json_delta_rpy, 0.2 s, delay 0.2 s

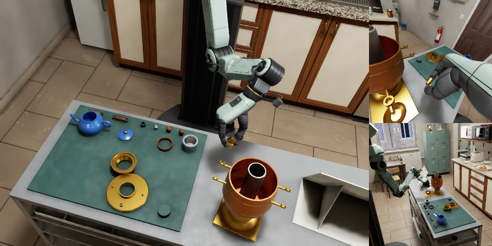R 573 261 182, 30 17 -94, 50 -86 0, 5, tips 19 40 148, 21 73 150, 8 54 76, -13 52 67. Base. Camera 1274 299 1093, -61 -18 -77, -33 94 4

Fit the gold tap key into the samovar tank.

{"arm": {"position": {"x": 10.0, "y": 30.0, "z": 0.9}, "rotation": {"roll": -0.3, "pitch": -0.1, "yaw": -2.6}, "grip": 0.00}}
